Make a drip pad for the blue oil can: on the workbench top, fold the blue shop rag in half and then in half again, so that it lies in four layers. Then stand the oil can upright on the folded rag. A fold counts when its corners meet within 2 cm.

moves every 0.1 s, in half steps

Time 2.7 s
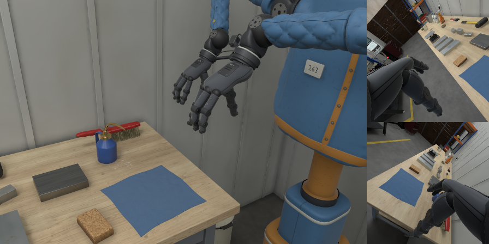C526 R515612528500600500416500445096t517487622i529606624m506607625r482607621e546515602 L523582427500600500584500555096t517513622i529394623m506393625r482393621e599521385

R504498500 L504498500
R502496498
R496496494500500502500
R484494488500500506500
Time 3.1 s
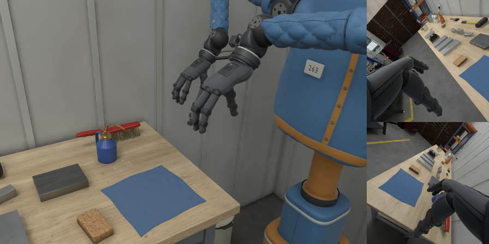C526 R514612527499600500416499445096t517487622i529606624m506607625r482607621e546515602 L523582427500600500584500555096t517513622i529394623m506393625r482393621e599521385

R473490481500498510500e494536506
R465488475502498512500e492554508
R457484469502500512500e490566510
R451480469502500512500 L504496498
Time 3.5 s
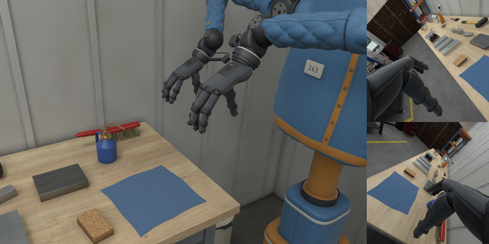C526 R504609521491600501417493445096t517487622i529606623m506607625r482607621e544526604 L523582428500600500584500555096t517513622i529394623m506393625r482393621e599521385

R451476469502500510500
R455476471502502508500
R457474475502502504500
R465474481502502500500e496596486
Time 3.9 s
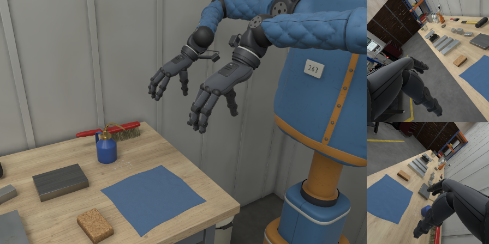C526 R493604515487599502417490445096t517487622i529606623m506607625r482607621e542544603 L523582427500600500584500555096t517513622i529394623m506393625r482393621e599521385

R472476483502500496500e499596482
R480480489500498492500e501586476
R486480492498496490500e503576476
R494488496498494490500e503568474
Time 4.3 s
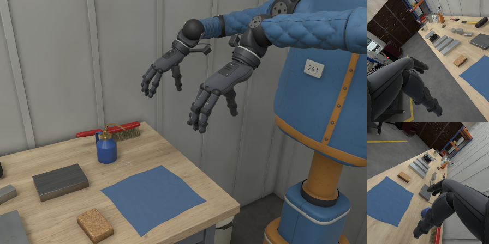C526 R489600513494600502417496444096t517487622i529606623m506607625r482607621e542562598 L523582427500600500584500555096t517513622i529394623m506393625r482393621e599521385

R498490496496494490500e503556476
R502490498496496492500e503542478
R504492498498496494500e500528484
Re498516488
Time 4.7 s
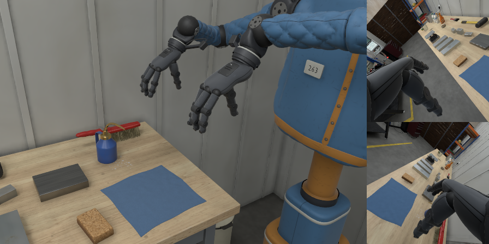C526 R488599513500600500419500441096t517487622i529606623m506607625r482607621e543572594 L523582427500600500584500555096t517513622i529394623m506393625r482393621e599521385

hold
hold
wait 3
R506494500
hold
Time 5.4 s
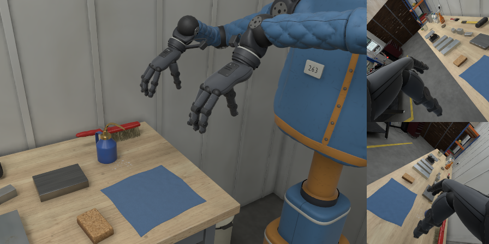C526 R489599513500600500419500441096t517487622i529606623m506607625r482607621e543572594 L523582427500600500584500555096t517513622i529394623m506393625r482393621e599521385

R506496500
hold
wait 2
R504500498 L504502500
R504510498e498512498 L504512500e498516500
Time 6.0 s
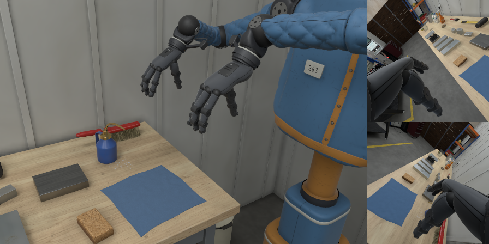C526 R489599512500600500419500441096t517487622i529606623m506607625r482607621e543572594 L523582427500600500584500555096t517513622i529394623m506393625r482393621e599521385

R504522500e496522500 L504522500e498528500
R504530500e496532502 L504532498e498538500
R504536500e496538500 L502538498e498544500
R502546500e498542500 L504546498e498548500
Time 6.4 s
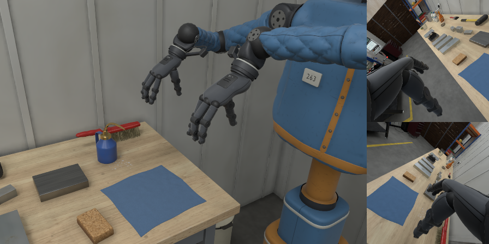C526 R489607513500600500419500441096t517487622i529606623m506607625r482607621e543579595 L523590427500600500584500555096t517513622i529394623m506393625r482393621e599529385

R502554498e500544500 L504554500e496552500
R504548500e500542500 L504548500e496548500
R504538500e498540500 L504538500e498544500
R504536500e496540498 L504536498e498544498
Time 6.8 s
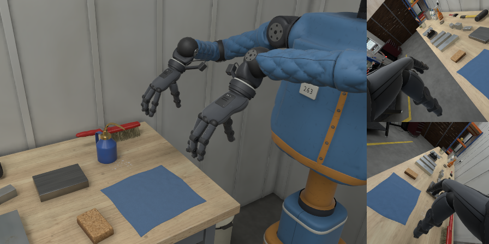C526 R489618512500600500419500441096t517487622i529606623m506607625r482607621e543588595 L523601427500600500584500555096t517513622i529394623m506393625r482393621e598540384

R504538500e496540498 L504538498e498544498
R504540500e498540500 L502540498e496544500
R504540500e498540500 L502540500e496544500
R504538500e496540498 L504540500e496546498
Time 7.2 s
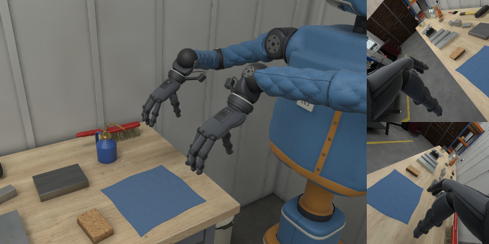C526 R489628513500600500419500441096t517487622i529606623m506607625r482607621e543597595 L523611427500600500584500555096t517513622i529394623m506393625r482393621e598550384

R504538498e496540498 L504540500e496546498
R504540498e496538498 L504540498e496544498
R502540500e496538500 L504538500e496542498
R502540500e496540500 L502540500e494544498
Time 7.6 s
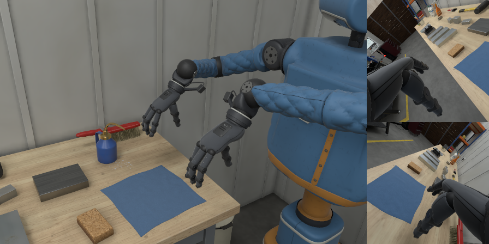C526 R489637512500600500419500441096t517487622i529606623m506607625r482607621e542605596 L523620427500600500584500555096t517513622i529394623m506393625r482393621e597559383

R504540500e496542500 L502540500e494546498
R504540500e498542500 L504540498e494546496
R504536500e496538500 L504538498e496542496
R504536500e496538500 L504538500e494544496
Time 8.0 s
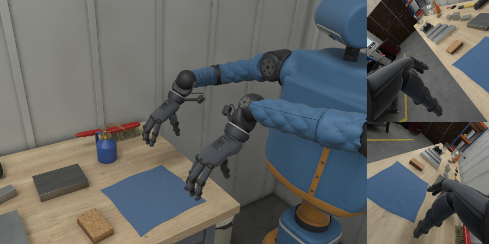C526 R489647512500600500419500441096t517487622i529606623m506607625r482607621e542614596 L523630427500600500584500555096t517513622i529394623m506393625r482393621e596569382

R504536500e496538500 L504536500e494544496
R502528500e494534500 L504528498e494538496
R502516500e494524500 L502518500e496528498
R504506500 L504508500
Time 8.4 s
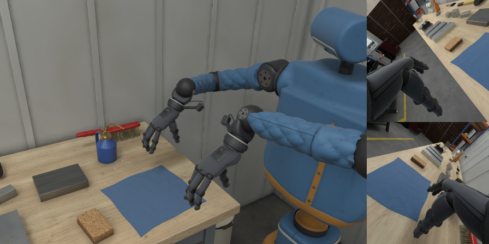C526 R489653512500600500419500441096t517487622i529606623m506607625r482607621e541621597 L523637427500600500584500555096t517513622i529394623m506393625r482393621e595577381

hold
hold
hold
hold
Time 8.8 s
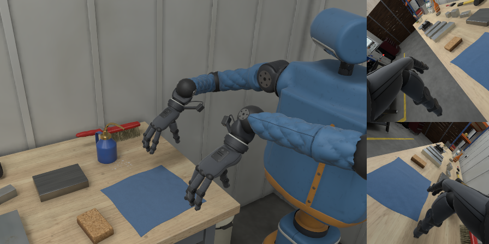C526 R489654512500600500419500441096t517487622i529606623m506607625r482607621e541621597 L523637427500600500584500555096t517513622i529394623m506393625r482393621e595577381

L502498500
R500502496t500505501i499495501m500494500r500495500 L496506508t500495501i499505501m500506500r501506500
R492512490500498500500t500511502i499489501m500489500r501489500 L483520520502498502500t500489502i499511501m500511500r501511500
R481522481t500511501i499489501m500488500r501488500 L469540533504496504500t500490501i499511501m500512500r501512500
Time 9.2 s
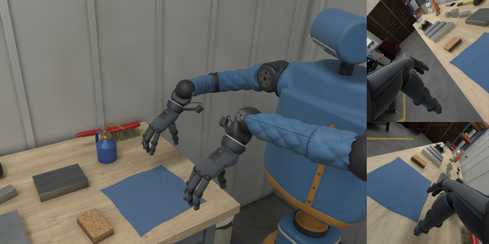C526 R488655511500600500420500440091t517493623i528600625m506601625r483601621e541622595 L521639429500600500583500555091t517507623i528400625m506399625r483399621e593579383

R471530471500498500500t500512500i499488500m500488500r501489500 L457554547504494504500t500488500i499512500m500512500r501512500
R469534467t500511500i499488500m500488500r501488500 L450562555504494506500t500489500i499512500m500512500r501512500
R471536469500496502500t500512500i499489500m500488500r501488500 L448562556504494506500t500488500i499511500m500512500r501512500e460566563
R469534469t500512500i499490500m500488500r501488500 L450562557504494506500t500488500i499510500m500512500r501511500e468590563
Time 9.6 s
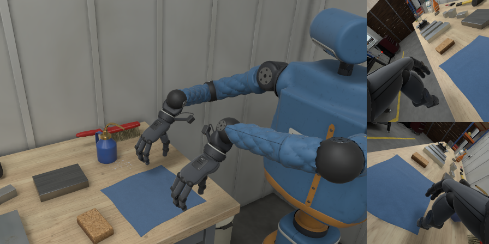C526 R480663505500600500421500439061t517507624i527584625m506585625r484585621e536630587 L509653441497600503581501559061t517493624i527416625m506415625r484415621e584590396

R461534467498498502500t500509500i500497500m500499500r500495500 L452566555504496506500t500490500i500503500m500501500r500505500e476604567
R453532469498496500500t499500500i500499500m500499500 L459564547504496506500t499500500i500501500m500501500e486590566
R445526476t500502500i500498500m500497500r500498500 L469558535504496506500t500498500i500502500m500503500r500502500e492572558
R446516484500498502500t501510499i499492499m500494499 L479544523t500491499i499507499m500505499e499554544
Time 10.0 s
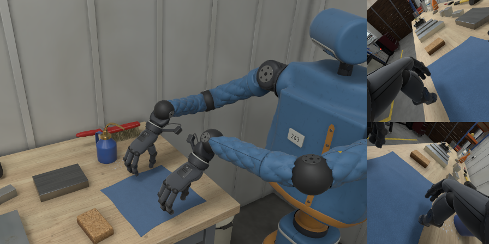C526 R469671498501600500422500437050t517514624i527580625m506581625r484580621e532637576 L500667452493600506579501562050t517486624i527420625m506420625r484420621e580609410

R460510489500498502500t500501500i500498500m500498500 L490532514500498504500t500499500i500502500m500502500
R476504493t500507499i500495499m500497499 L496518508t500493499i500505499m500503499
R492500498t499496500i500502500m500500501 Lt500503500i500498500m500500501
R500496502500500502500
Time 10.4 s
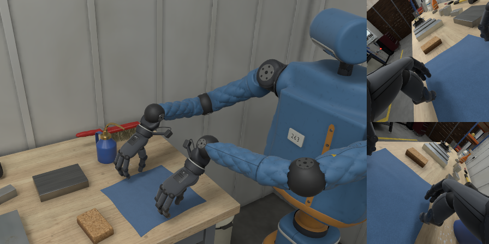C526 R463673497500600500423500436039t517520623i526574624m506576624r485578621e530637572 L497672454492599506578503562039t517480623i526425624m506423624r485422621e580613414

Rm500501500
hold
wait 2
L504496498
hold
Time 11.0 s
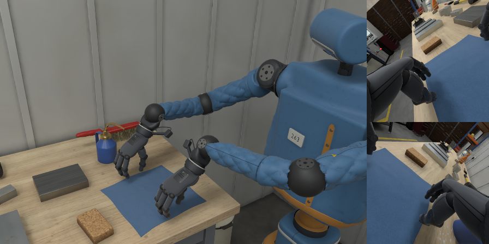C526 R463673497500600500423499436045t516516623i526577624m506577624r485578621e530637572 L498672454492599506578503562044t517483623i526423624m506422625r485422621e580613414

L504496498
hold
hold
R502514500 L502514500
R502528500 L502530500
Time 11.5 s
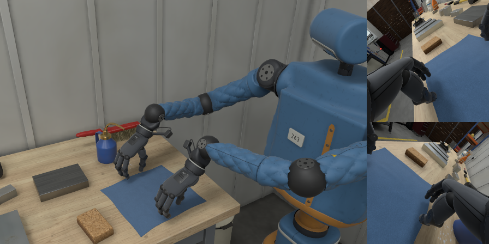C526 R463674497500600500423499436045t516516623i526577624m506577624r485578621e530638572 L497674454492599506578503562044t517483623i526423624m506422625r485422621e580614414

R502528498 L504530502
R502518498 L504518500
hold
L504504500
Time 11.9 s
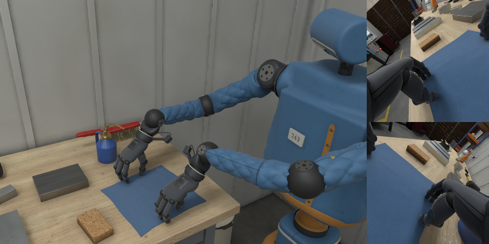C526 R462678497499600499423499436045t516516623i526577624m506577624r485578621e531639571 L498678454491599506578503562044t517484623i526423624m506422625r485422621e580616415

R504506500t501501501
Rm500501501 Lm500500499
hold
R504506500 L502504498502500498500t500501501
R504504500 L502504498
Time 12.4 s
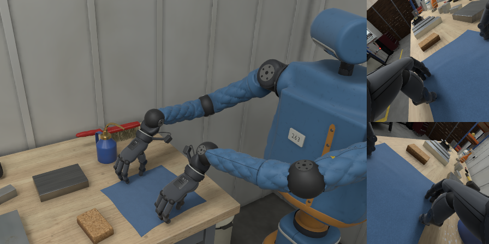C526 R462678497500600500423499436045t516516624i526577624m506577625r485578621e531639571 L497678454492599507578502562044t517484623i526423624m506423624r485422621e580616416

Lm500500501
Rt501503499i500498500m500498500r500497500 Lt500498500i500502500m500502501r500503500
R504502500t501505499m500499500r501494500 Lt500497499i500501500m500500501r500505500
Rt501508499i500497500m500498500 Lt501492499i500503500m500501500r500505500
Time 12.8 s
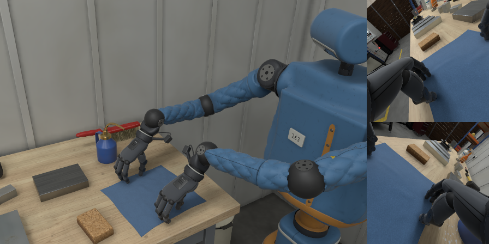C526 R462678497500600500423499436042t517518623i526576624m506577624r485575621e531639571 L497678454492599507578502562043t517483624i526424624m506423624r485425621e580616416

Rr500496500 Li500503500
Rt500505500i500497500m500498500 Li500503500m500501500r500502500
R504502500t500504500m500497500r500498500 Lt500496500i500503500m500502500r500502500
Rt500504500i500497500r500498500 Lt500496500m500503500r500503500
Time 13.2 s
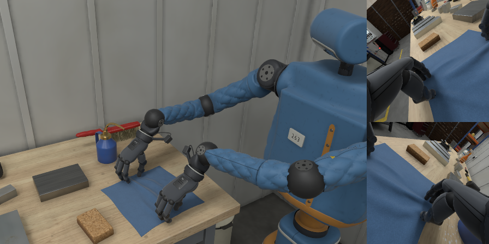C526 R462678497499600499423499436034t517524623i526573624m506574624r485571621e531639571 L497678454492599507578502562034t517476623i526427624m506424624r485428621e580616416

R504504500i500497500m500497500r500497500 Li500502500
Rt500504500i500497500m500497500r500497500 Lt500496499i500502499m500503500r500503500
Rt500504499m500497500r500497500 L504506498i500503499m500503500
Rt500505499i500498500r500497500 Li500502500r500502500
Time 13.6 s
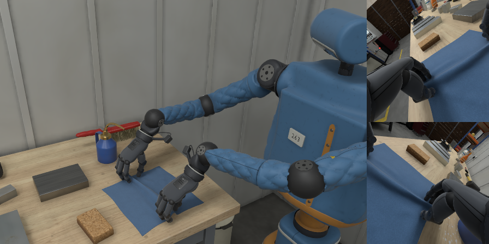C526 R462678497499600499423499436027t517526623i526569624m506571624r486567621e531639571 L497678454492599507578502562027t517472622i526430624m506427624r486432621e580616416

Ri500498500m500498500
Ri500498500m500498500r500498500 Lt500499500
Rt500502500i500498500 Li500501500r500501500
Rm500498500r500499500 Lt500499500m500502501
Rt500502500i500498500r500499500 Lt500498500i500501500
Rt500502500i500498500m500498500r500498500 Li500501500r500501500
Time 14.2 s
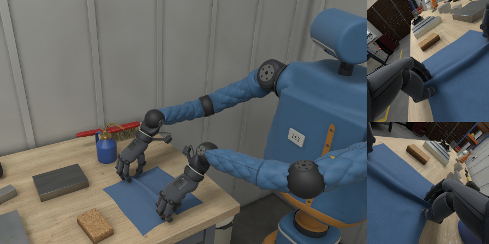C526 R462678497499600499423499436020t517531622i525567624m506568624r486564621e531639571 L497678454492599506578502562024t518471622i525432624m506429624r486434621e580616416

Ri500498500 L504504500i500501500
Rt500502500i500498500m500498500r500498500 Lt500499500i500501500m500502500r500501500
Ri500497500 Lt500499500i500501500r500501500
Rt500502500m500498500 Li500501500r500501500
Rt500502500r500498500 Lt500498500i500501500r500501500
Rt500502500i500498500m500498500 Li500501500m500501501r500501500
R504506502i500498499r500498500 Li500501500
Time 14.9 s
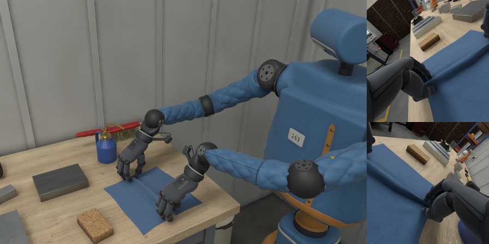C526 R462678497499600499423499436013t517535622i525563624m506564624r486560621e531639571 L497678454492599506578502562018t518468622i525434624m506432623r486436621e580616416

Rt500502499i500498499m500498500 Li500501500m500501501r500501500
R506504502i500498500r500499500 L504506500t500499500i500501500r500501500
Rr500499500 Li500501500m500501500r500501500
Rt500501500 L506504500t500499500i500501500r500501500
Lt500499500i500501500m500501501r500501500
Lt500499500
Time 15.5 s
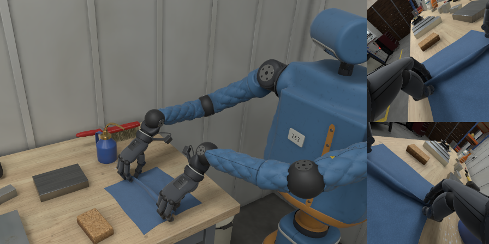C526 R462678497499600499423498436008t517537622i525561624m506562624r486559621e531639572 L497678454492599506578502562015t518466622i525436624m506434623r486438621e580616416

Rm500499500r500499500 Li500501500m500501501r500501500
Lt500499500
Rt500501500i500499500 Li500501500r500501500
Rt500503500i500498499m500499500 Lt500497499i500502499m500502500
Rt501509497i500494498m500497499 Lt500491498i500505499m500503500r500501500
Rt501513496i499492498m500496499r500499500 Lt501487496i499508498m500504500
R504504500t501511496 Lt501489496m500504499r500501500
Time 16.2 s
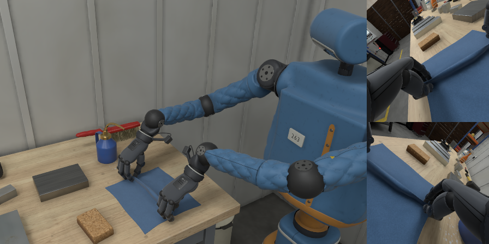C526 R462678497499600499423499436000t517543620i524558623m506559623r486558621e531639572 L497678454492599506578502562002t518458620i525441623m506437623r486439621e580616416

Rm500498500r500499500 L504504498t501492497i500505499m500504500r500502500
Rt502509497i499493498m500498500r500498500 L504504498r500503500
Rm500497500 Li500506498m500502500
Rt502510496r500498500 L506504500t501493498m500502500r500503500
Ri499492497m500497499
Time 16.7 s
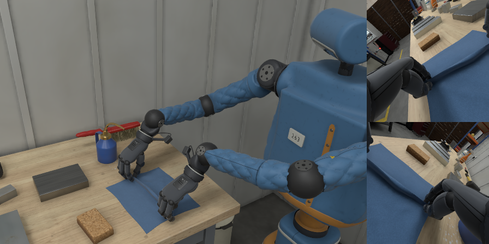C526 R462678497499600499423499436000t517543621i524557623m506556623r487555621e531639571 L497678454492599506578502562000t518456620i525442623m506442622r486442621e580616416

Rt502511496r500499500 Lt501492497i499507498
Lm500502500r500502500
Li499508498
Rr500499500 Lt501492497
Li499508497m500502500r500501500
Lt501491497r500501500
Li499508497
hold
Lt501491496i499509497m500502500r500501500
Lt501493497i499507497m500501500r500500501
L504500500t500502500i500502499m500498501r500496500
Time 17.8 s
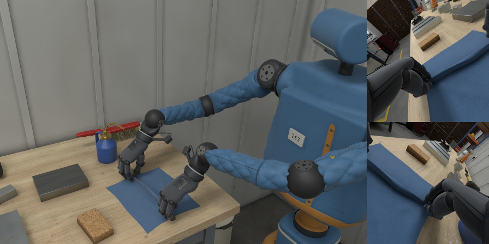C526 R462678497499600499423499436000t517543621i524557623m506556623r487554621e531639571 L497678454492599506578502562000t518455620i525442624m506443623r487445621e580616416

L504494500t499511503i500497501m500495502
L504488498t499514503i500495501m500495502r499493500
L498488494t499512503m500495502
L490492490t500506501m500498500
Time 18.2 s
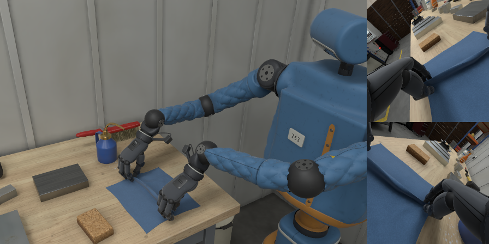C526 R462678497499600499423499436000t517543621i524557623m506556623r487554621e531639571 L497677453492599507578502562015t516469624i525437625m506437625r486438621e580615415

L490496490t500502500
hold
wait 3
L502500498
L502502500
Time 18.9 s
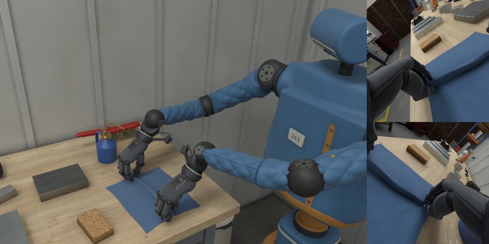C526 R462678497499600499423499436000t517543621i524557623m506556623r487554621e531639572 L495677452492599507578502562016t517470623i525437625m506437624r486437621e580615416

L504504500
L504504500
L502504500
L502506500
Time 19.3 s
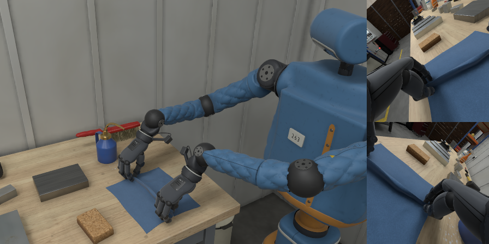C526 R462678497499600499423499436000t517543621i524557623m506556623r487554621e531639572 L495678452492599507578502562016t516470623i525437625m506437624r486437621e580616416

Lt500499500m500500501
Lt501498500i500503500m500501501r500502500
Li500502500m500499501r500505500
Lt501494499i500504499m500501500
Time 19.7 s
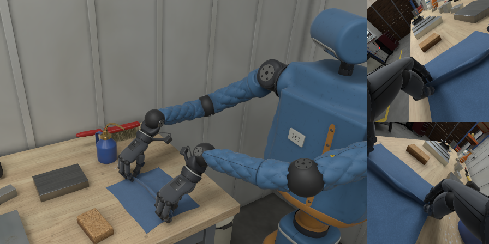C526 R462678497499600499423499436000t517543621i524557623m506556623r487554621e531639571 L495678452492599507578502562014t517469623i525439625m506438624r486440621e580616416

Lt501493499i500503499r500504500
Li500503499
Lm500501500r500502500
L504504502500500500500t500498499
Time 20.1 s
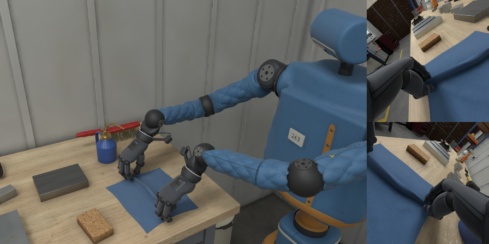C526 R462678497499600499423499436000t517543621i524557623m506556623r487554621e531639571 L495678452492599506578502562006t518463623i525442624m506439623r487444621e580616416

Lt500498499i500501500m500501500
Lr500501500
hold
L506506500
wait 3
Lt500495499i500503499m500501501
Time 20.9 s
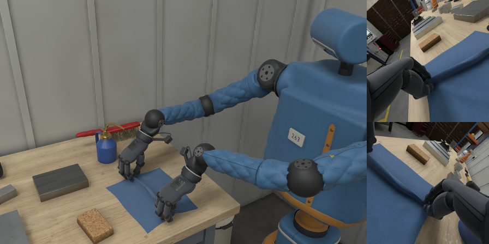C526 R462678497499600499423499436000t517543621i524557623m506556623r487554621e531639571 L495678452492599506578503562003t518461622i524443624m506440623r487445621e580616417

Lt501489496i500506498m500503500
Lt501488495i499507497m500504499
L504504502t501489496i499507498r500501500
hold
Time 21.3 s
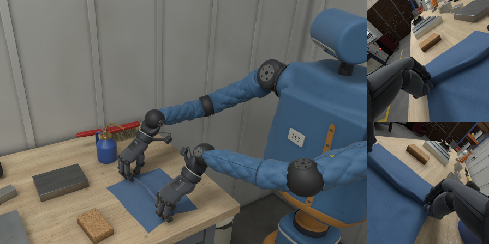C526 R462678497499600499423499436000t517543621i524557623m506556623r487554621e531639571 L495678452492600506578503562000t517458621i524444624m506443622r487445621e580616417

Lm500502500
Lt501489496i499508497m500503500r500501500
hold
Lr500501500
Lt502488496i499509497r500501500
hold
Lt502488495m500503499r500501500
Li499510496m500504499r500501500
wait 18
R508490494502500498500 L512490494
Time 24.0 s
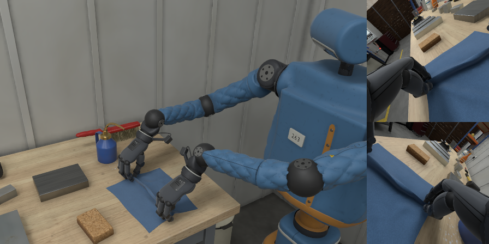C526 R462678497499600499423499436000t517543621i524557623m506556623r487554621e531639571 L495678452492599506578503562000t517458621i524444624m506444623r487448621e580616417

R512472486 L518474487
R515452478502500500500m500497499 L519456479
R517440478 L519446481502500500500t502487495
R511428480i499491497 L513434482
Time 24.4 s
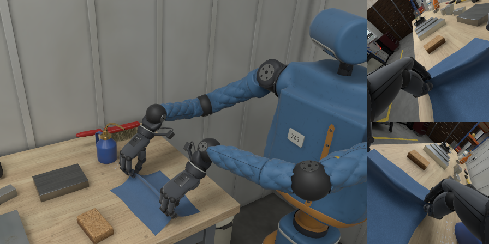C526 R465670493500600500423500436000t517544621i524557624m506556623r487554621e529638570 L498670449492599507578502562000t517458621i524444624m506444623r487448621e581612409

R501418482 L504426484
R493412480 L499422482
R493418480t502512495 L498428484500500500500
R504448494496500506500 L508454496496500504500
